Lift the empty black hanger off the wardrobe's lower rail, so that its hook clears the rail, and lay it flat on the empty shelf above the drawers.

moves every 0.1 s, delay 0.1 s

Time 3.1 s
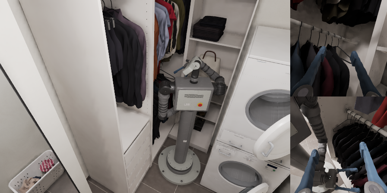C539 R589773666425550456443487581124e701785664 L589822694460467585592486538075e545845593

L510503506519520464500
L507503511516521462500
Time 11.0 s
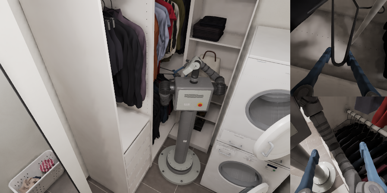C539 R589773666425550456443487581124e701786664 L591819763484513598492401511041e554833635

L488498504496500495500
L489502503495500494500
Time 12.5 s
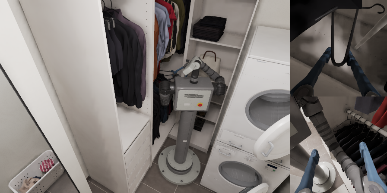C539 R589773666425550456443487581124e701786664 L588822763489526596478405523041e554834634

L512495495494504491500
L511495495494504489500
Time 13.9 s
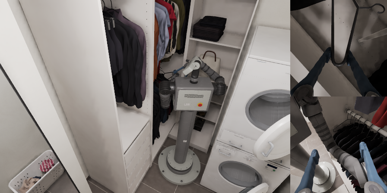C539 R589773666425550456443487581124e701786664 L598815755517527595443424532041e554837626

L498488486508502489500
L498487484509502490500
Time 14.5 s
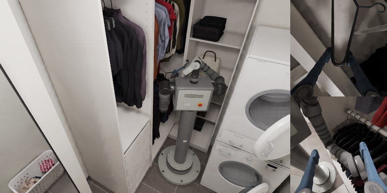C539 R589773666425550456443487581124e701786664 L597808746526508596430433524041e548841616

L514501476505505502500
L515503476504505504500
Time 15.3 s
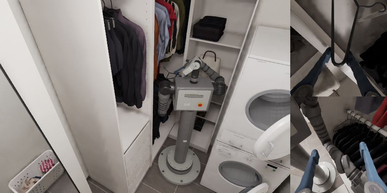C539 R589773666425550456443487581124e701786664 L606809732533499594441421519041e545844605

L511499484508499511500
L511499482508500511500
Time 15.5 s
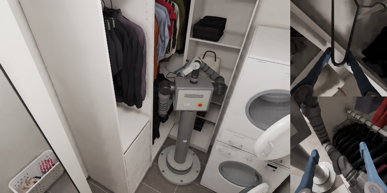C539 R589773666425550456443487581124e701786664 L608809730532497595447417515041e546844603

L511500481507500511500
L512502480507501510500
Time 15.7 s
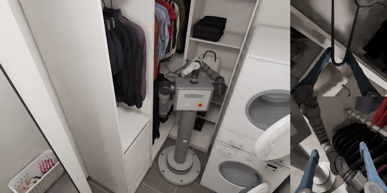C539 R589773666425550456443487581124e701786664 L610808727532494595452413511041e547844600

L510502484506501507500
L507503489504501505500
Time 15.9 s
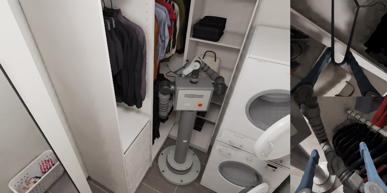C539 R589773666425550456443487581124e701786664 L611808724533493594457410508041e547845597

hold
L501501498501500502500
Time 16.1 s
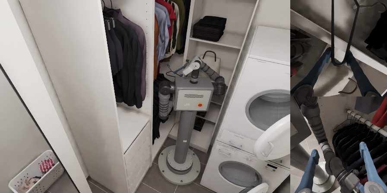C539 R589773666425550456443487581124e701786664 L613809721534491594461408505041e547845595

hold
hold
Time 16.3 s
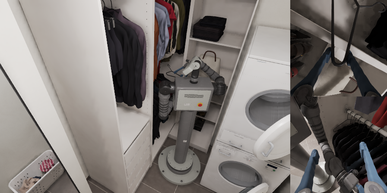C539 R589773666425550456443487581124e701786664 L613809720534491594462408504041e547845595

L500500500
hold
L501500498501500501500
L502501495502499502500
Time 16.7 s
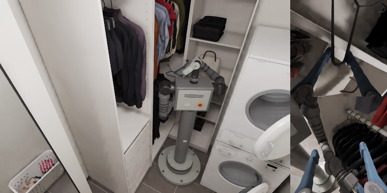C539 R589773666425550456443487581124e701786664 L613809720534491594463407504041e547845595

L505504488504499504500
L508508480507499507500
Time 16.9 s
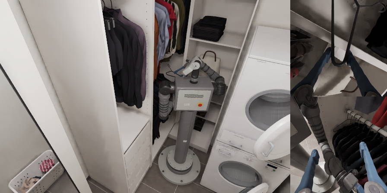C539 R589773666425550456443487581124e701786664 L614809720534490594464407503041e547845594

L507512474510502507500
L501514471514506505500
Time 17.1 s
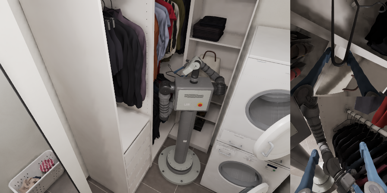C539 R589773666425550456443487581124e701786664 L615810717533488594467406500041e549845590

L495515471515509504500
L491517470516510507500
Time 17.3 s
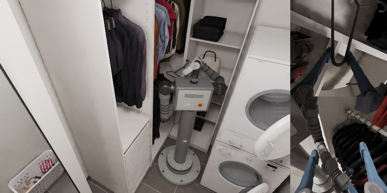C539 R589773666425550456443487581124e701786664 L615813712536483592470405494041e550845583

L489519468516508510500
L486520464517507512500
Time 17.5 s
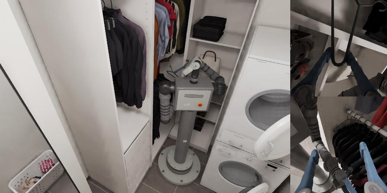C539 R589773666425550456443487581124e701786664 L614815707542476587472405487040e551844575

L485521458517507511500
L485524453516507508500
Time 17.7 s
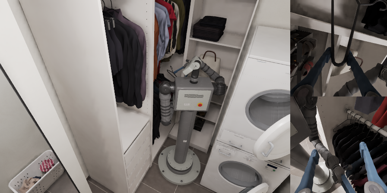C539 R589773666425550456443487581124e701786664 L612819701547470583479405478040e552842569

L488526449515507505500
L492529447513507502500
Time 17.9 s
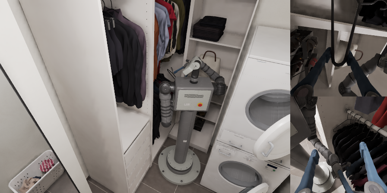C539 R589773666425550456443487581124e701786664 L609823693553466578483406470040e551840562

L496531447511506501500
L500534448509506501500
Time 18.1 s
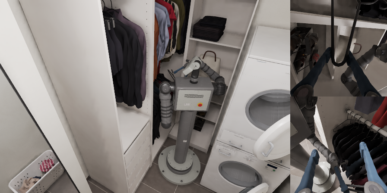C539 R589773666425550456443487581124e701786664 L608827686556462574484408464040e551839557

L504537449508505502500
L507539450506505504500
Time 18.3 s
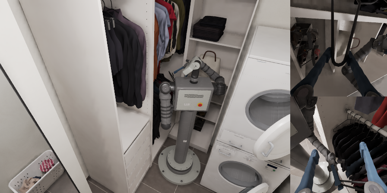C539 R589773666425550456443487581124e701786664 L607834675559457568484411458040e550837553

L512540451505505505500
L516542452503505507500
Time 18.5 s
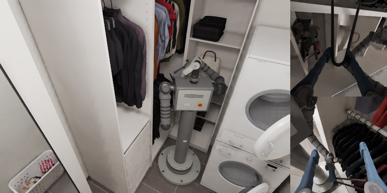C539 R589773666425550456443487581124e701786664 L608840666562456565484412455040e548836550

L518544453501505508500
L519547453498505510500
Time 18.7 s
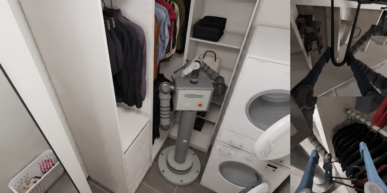C539 R589773666425550456443487581124e701786664 L610848658565457563486412454040e547834548

L516551456495506511500
L511556459492506512500
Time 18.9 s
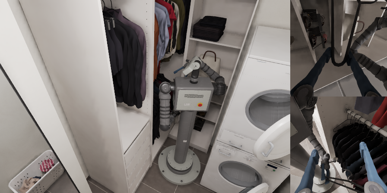C539 R589773666425550456443487581124e701786664 L613855650569460561489412454040e546833546

L504561464487506512500
L497565468482506512500e488495492
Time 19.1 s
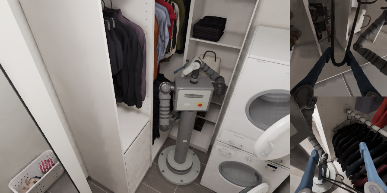C539 R589773666425550456443487581124e701786664 L616865642573468560494409458040e544832544

L489566471476506510500e485494493
L481563473472506506500e481494493
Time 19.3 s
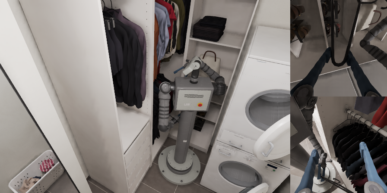C539 R589773666425550456443487581124e701786664 L616876637577479560499405467040e542831542

L475557472469504501500
L471550470467501497500
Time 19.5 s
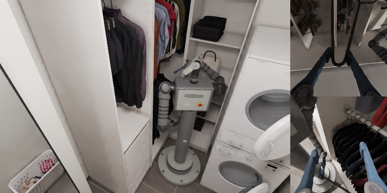C539 R589773666425550456443487581124e701786664 L613887632580492559502401483040e539830541

L468544466467497493500
L467541462468493491500
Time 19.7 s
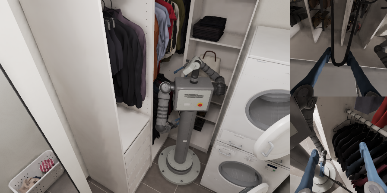C539 R589773666425550456443487581124e701786664 L608896627581502559501400503040e535829540

L463539459470492491500
L456537457472493492500
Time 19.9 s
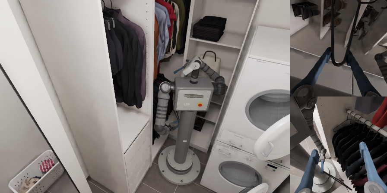C539 R589773666425550456443487581124e701786664 L602903621579510560496403522040e533827538

L450534453477496495500
L450530446484499499500
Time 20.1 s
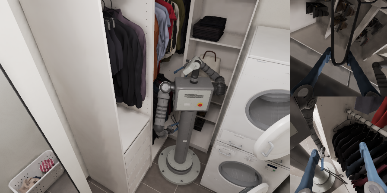C539 R589773666425550456443487581124e701786664 L595910613577517561490408539040e530825536

L455527438489501504500
L462525431491500507500
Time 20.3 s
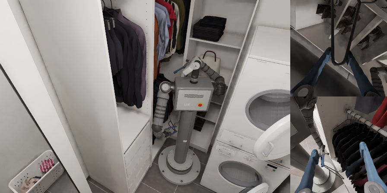C539 R589773666425550456443487581124e701786664 L586916605577523560487414549040e526824535

L475522428487494506500
L490519428481487502500
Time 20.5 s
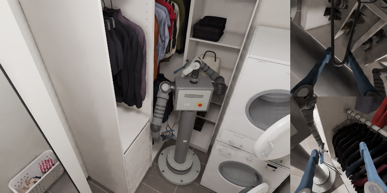C539 R589773666425550456443487581124e701786664 L579920593576529558491416554040e523821533

L502515438477481498500
L506511454477479494500
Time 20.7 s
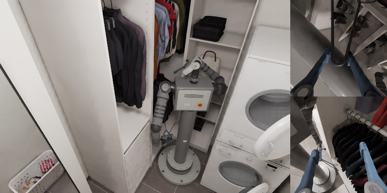C539 R589773666425550456443487581124e701786664 L576923581572536560489422561040e525817528

L505507471481482493500
L503504483487487494500
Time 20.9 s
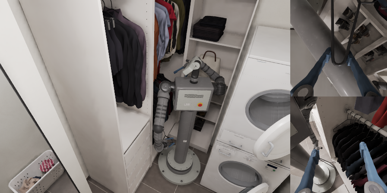C539 R589773666425550456443487581124e701786664 L577925573567542562482429568040e530814524

L501502491493492497500
hold
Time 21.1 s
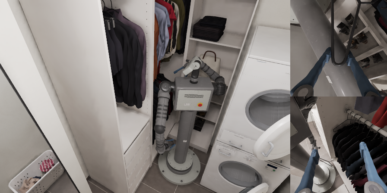C539 R589773666425550456443487581124e701786664 L578927568561547564469439573040e533813522

hold
hold
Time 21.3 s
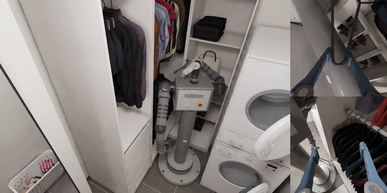C539 R589773666425550456443487581124e701786664 L578927567559548565466442574040e534812521

L500501498498498498500
L501502495495494497500
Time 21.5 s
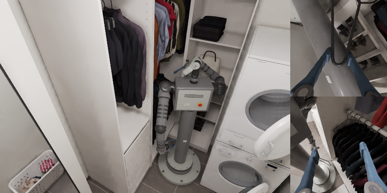C539 R589773666425550456443487581124e701786664 L578927567559548565466442574040e534812521

L501504489489488494500
L499505484485482491500
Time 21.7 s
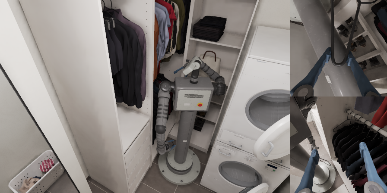C539 R589773666425550456443487581124e701786664 L578927566558548565463444574040e534812521

L493508479481476488500e517492491
L486510476478472487500e517491491
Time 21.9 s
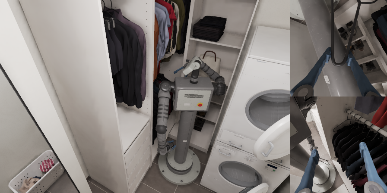C539 R589773666425550456443487581124e701786664 L578928564555551566454452575040e537811520

L477513473477470488500e514491492
L470515471477469489500e511491492
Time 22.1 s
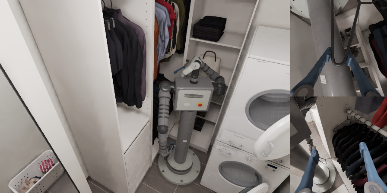C539 R589773666425550456443487581124e701786664 L576929561550554567443462573040e539810518

L460517468478467490500
L451517467479466492500
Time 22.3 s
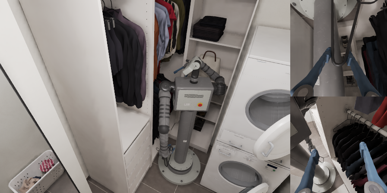C539 R589773666425550456443487581124e701786664 L571932555540562567425480563040e541808517

L440518465480465496500
L433518463481465498500
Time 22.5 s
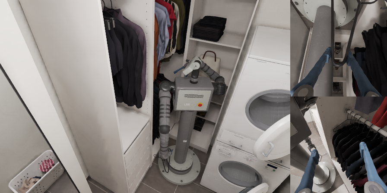C539 R589773666425550456443487581124e701786664 L563935550530569566413492548040e542807516

L429517460483465501500
L427515458484466503500
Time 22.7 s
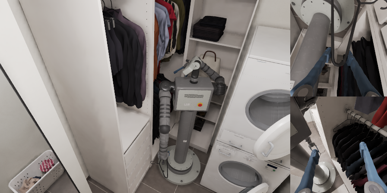C539 R589773666425550456443487581124e701786664 L552938543518576563404499530040e542806516

L427512455484467505500
L429510452484468506500
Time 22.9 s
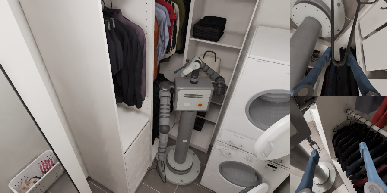C539 R589773666425550456443487581124e701786664 L539941537505582558400500510040e542806515

L431506448485468507500
L434503445486469508500
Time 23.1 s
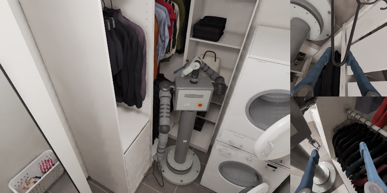C539 R589773666425550456443487581124e701786664 L527943529493587550400497491040e541806515

L436498442486471509500
L439494440486472510500
